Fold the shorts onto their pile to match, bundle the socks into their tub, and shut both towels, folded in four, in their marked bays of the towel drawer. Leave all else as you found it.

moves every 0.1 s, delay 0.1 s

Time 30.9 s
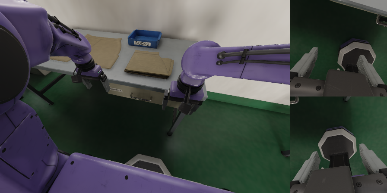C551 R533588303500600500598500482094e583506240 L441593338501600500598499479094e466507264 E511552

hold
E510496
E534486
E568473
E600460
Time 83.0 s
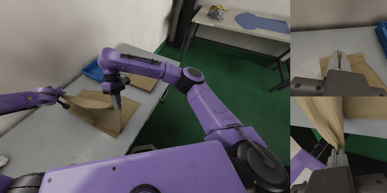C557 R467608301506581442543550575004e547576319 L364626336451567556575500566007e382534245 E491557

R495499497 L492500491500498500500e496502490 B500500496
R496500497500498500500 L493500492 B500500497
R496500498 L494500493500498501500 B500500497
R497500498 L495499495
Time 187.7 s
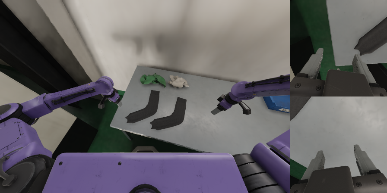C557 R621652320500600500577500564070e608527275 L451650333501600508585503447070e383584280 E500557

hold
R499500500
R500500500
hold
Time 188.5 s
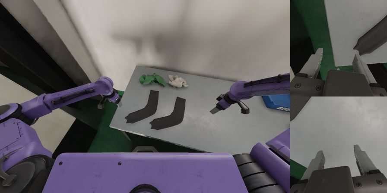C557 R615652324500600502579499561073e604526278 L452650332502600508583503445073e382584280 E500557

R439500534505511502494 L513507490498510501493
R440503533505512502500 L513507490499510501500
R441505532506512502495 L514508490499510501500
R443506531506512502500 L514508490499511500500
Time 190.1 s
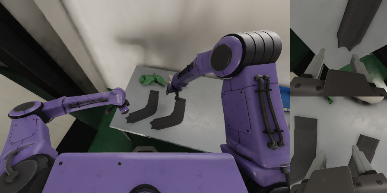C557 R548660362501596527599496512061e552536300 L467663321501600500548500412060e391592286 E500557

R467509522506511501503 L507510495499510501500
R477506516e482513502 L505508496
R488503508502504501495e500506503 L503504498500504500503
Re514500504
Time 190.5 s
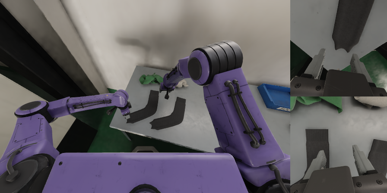C557 R540662368503595531600496502059e545541301 L469666319500600499540499408062e393593288 E500557

Re518499504 L501500499500501500497
Re520499504
Re521499504
Re522501505
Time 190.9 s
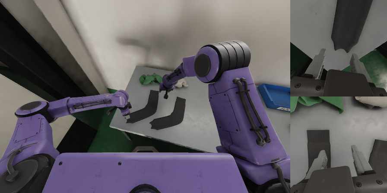C557 R539662368502595531600497502059e550541303 L469666319500600499539499408059e393593288 E500557

Re524501505
Re527503505
Re530505505
Re534507505
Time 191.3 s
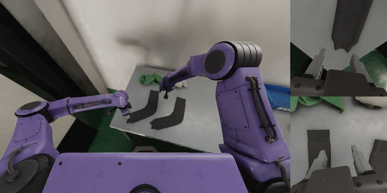C557 R539662368502595531600497502059e559542304 L469666319500600499540499408059e393593288 E500557

R500500500e539511505
Re542515505
R493502506502502500500e527517505 L502503499500501500500
R484505513504505501500 L504507498499504500500
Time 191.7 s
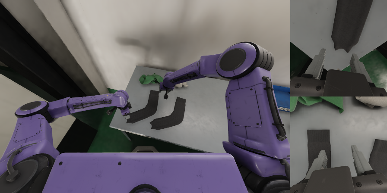C557 R539662368503595531600497501059e571546306 L469666319500600499539499408059e393594288 E500557

R474510519504507501500 L506511497499505500500e506510501
R469514521504507501500 L507513497
R468519521504506501500 L507515497
R470522520505505501500 L507516497
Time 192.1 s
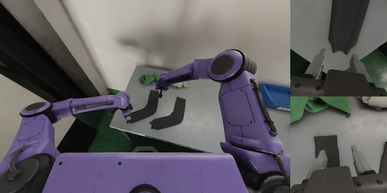C557 R530666375504594535600498493059e564553309 L471670318500600498535498407059e395597288 E500557

R473524519505504501500 L507517496
R477525518505504500500 L506517497
R482524515504504500500 L504516498
R488522510504503500500 L502515499
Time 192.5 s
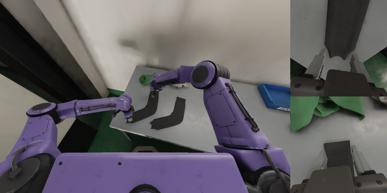C557 R522674381506592539599499488059e555564310 L473676317500600498535498406059e397599289 E500557

R494519506e490520500 L501515499
R498518502e496517500 L500514500
R500517500 L501514500
R500516500 L501513500e503509497
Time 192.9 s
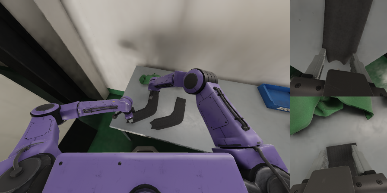C557 R521681382506591541599499487059e552570310 L473681317500600498535498406059e398601289 E500557

R500515500 L500514500
R500513501 L500513499
R500510499 L500510499
R500506500500501500497 L500506499500500500497
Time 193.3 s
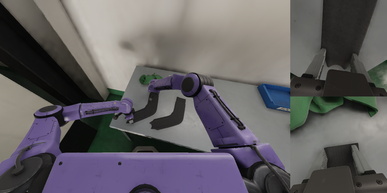C557 R521685383507591542599499487059e551575310 L474685317500600498535498406059e399604288 E500557

L500503500500500500509
hold
hold
hold
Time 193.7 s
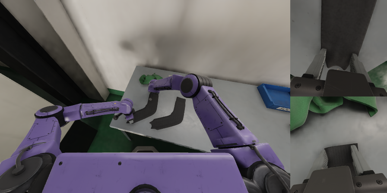C557 R521685383507591542599499486056e551575311 L474685318501600499535498406058e399604289 E500557

hold
R500505499499500501505
hold
R501505500500500500496
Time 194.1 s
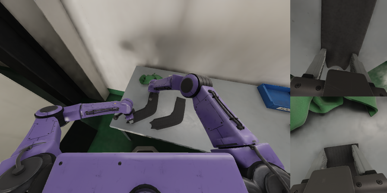C557 R521685383507591542599499486061e551575311 L474685318501600499535498406058e399604289 E500557

hold
hold
R500505500499500501500
hold
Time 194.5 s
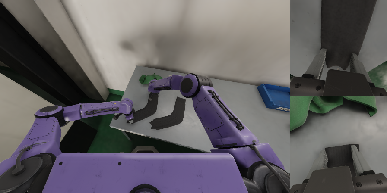C557 R521685383507590542599499486057e551575311 L474685318501600499535498406058e399604289 E500557

hold
hold
R500505500499500500504
hold
hold
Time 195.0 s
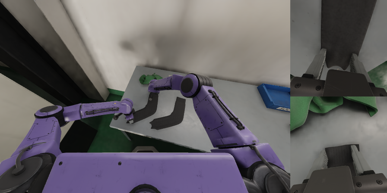C557 R521685383507591542599499486060e551575311 L474685318501600499535498406058e399604289 E500557

R501505499500500501496
hold
hold
R500505500499500500500
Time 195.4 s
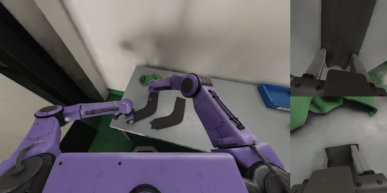C557 R521685383506590542599499486057e551575311 L474685318501600499535498406058e399604289 E500557

hold
hold
R500505500499500501504
hold
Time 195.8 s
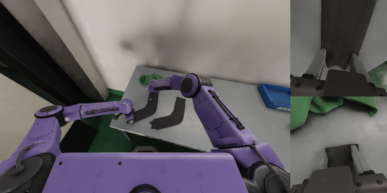C557 R521685383507591542599499486059e551575311 L474685318501600499535498406058e399604289 E500557

R500505500500500500497
R501505500500500500490 L499503501500500500490
R500505499500500500490
R501505499499500501494 L500503501500500500491
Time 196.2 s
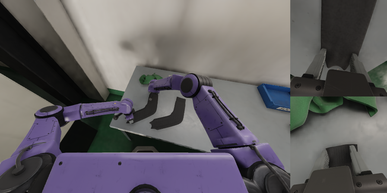C557 R521685383507590542599499486048e551575311 L474685318501600499535498406048e399604289 E500557

hold
R501505499499500501490 L500502501500500501490
R501504499 L499502501500500501490
R501504499
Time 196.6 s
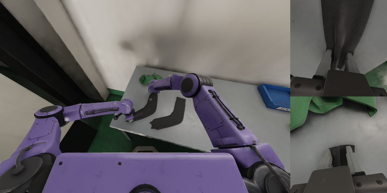C557 R521685383506590542599499486035e551574311 L474685318501600499535499406033e399604289 E500557

hold
R501504499499500500490 L499502501500500500490
R501504499499500500490
R501503499499500500497 L499502502
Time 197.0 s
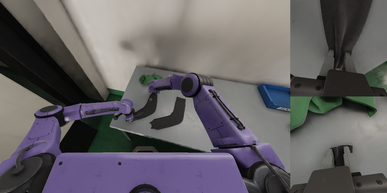C557 R521685383506591542599499486025e551574311 L474685318500600499535499406023e399604289 E500557

hold
hold
R500503500500500500490 L499502501500499500490
L499502501500499500490
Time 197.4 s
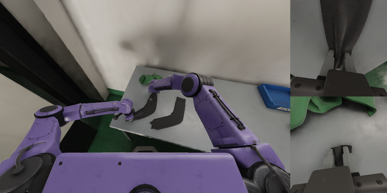C557 R521685382507591542599499486012e551574310 L474685318501600499535499406014e399604288 E500557

R500503500500500500497 L499502501500500500497
hold
R501503500499500501503
hold
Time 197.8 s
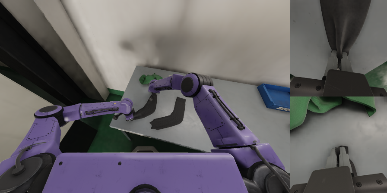C557 R521685382507591542599499486010e551574311 L473685318501600499535499406011e399604288 E500557

R501503500500500500494 L499502501499500501495
R501503500500500500494 L499502502499500501495
hold
L499502502500500500500
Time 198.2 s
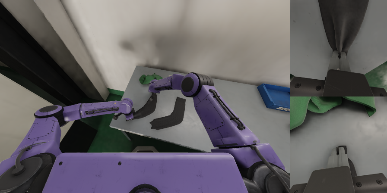C557 R521685382506591542599500486004e551574311 L473685318500600498535498406004e399603289 E500557

hold
hold
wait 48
R501486500 L499485501
R501470500e508472500 L500467501e493487502
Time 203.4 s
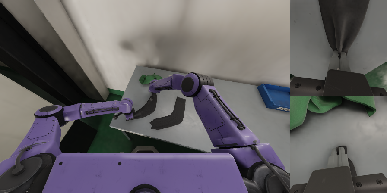C557 R521684382506591542599500486004e551573310 L473684318500600498535498406004e399603289 E500557

R502456500 L502454501e492482504
R502453498 L504451499e494481505
R502458497 L505457498e497482506
R504465497500501500500 L507465497e499485506
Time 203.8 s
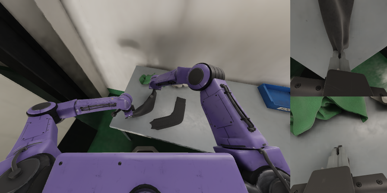C557 R522670382506591542599500486004e555560310 L474669318501600499535499406004e397597290 E500557

R509472495499502500500 L511473495500501500500e504489508
R516476492 L516478493500502500500e509492510
R525478488499502500500 L523479489e514494513
R532479484500502500500 L528480486499502500500e519494516
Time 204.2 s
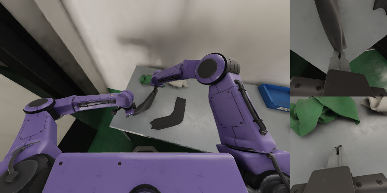C557 R527661379507591541599500485004e559551308 L479661316501600499534499406004e399594292 E500557

R538482480500503500500 L534482482499503500500e525496518
R543484477500503500500 L538484481e530496520
R547486476 L542486481500503500500e535496521
R550488475499503500500 L544488481500503500500e538498520
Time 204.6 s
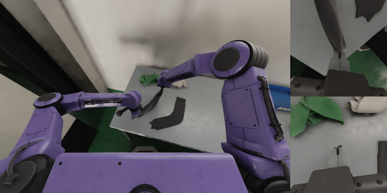C557 R540655373508591542598500482004e565540304 L491655310501600498531498405004e408592299 E500557

R552490475499503499500 L544490481e541499518
R552492474499503499500 L544492480500502500500e542499516
R549494475500503500500 L541494481500502500500e541500513
R545497476500503500500 L539496482500503500500
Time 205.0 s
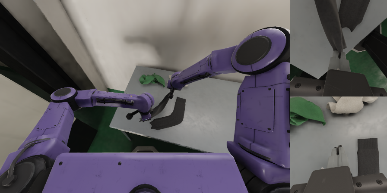C557 R557652365509591541598500479004e571532299 L505652304500600498529498404004e421592305 E500557

R542499477 L536497482
R540500477500502499500 L535499481500503499500
R539501477499502500500 L534500481e535502504
R539501477499503500500 L534500482500503499500e535503502
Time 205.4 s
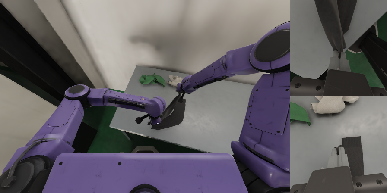C557 R570652357510591541597500476004e577528295 L517652298500600498526498403004e434591307 E500557

R540501477500503500500 L534500483e536505500
R540500478500503500500 L533500484500502500500e536503499
R540501478 L533501483500502500500e536504497
R540501477500502500500 L533501483500503500500e535503496
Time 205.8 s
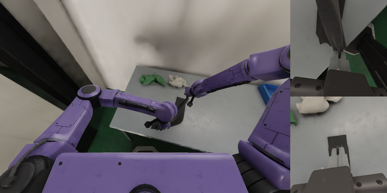C557 R584652350511591541596500474004e590527289 L528652293500600498523498403004e445592307 E500557

R540502476500503499500 L532502483e535504494
R537501477 L531502483500503499500
R526501483 L522502488
R513501491500501500500 L512501493
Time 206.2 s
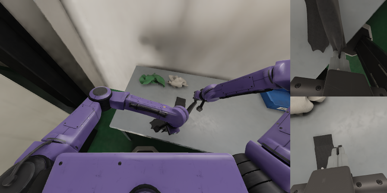C557 R596652343513591540596500471004e601528282 L538652287500600498520498402004e456593306 E500557

R504501497
R500500500
hold
hold
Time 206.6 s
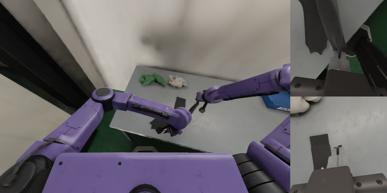C557 R597652342513591540596500471004e603528281 L540653287500600498520498402004e457593305 E500557

hold
hold
R501499500
hold
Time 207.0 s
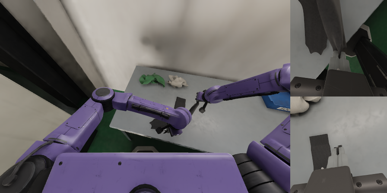C557 R597652342513591540596500471004e603528282 L539653287500600498520498402004e457593305 E500557

hold
hold
hold
hold
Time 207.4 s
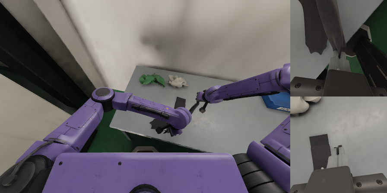C557 R597652342513591540596500471004e603528281 L539653287500600498520498402004e457593305 E500557

hold
hold
hold
hold
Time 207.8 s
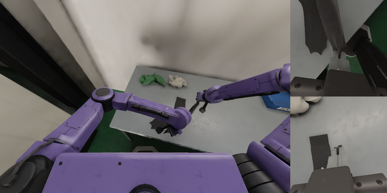C557 R597652342513591540596500471004e603528281 L539653287500600498520498402004e457593305 E500557

R500501500 L500501500
R498508502 L499508501
R495516505 L497516503
R493523507 L495522506e495513497
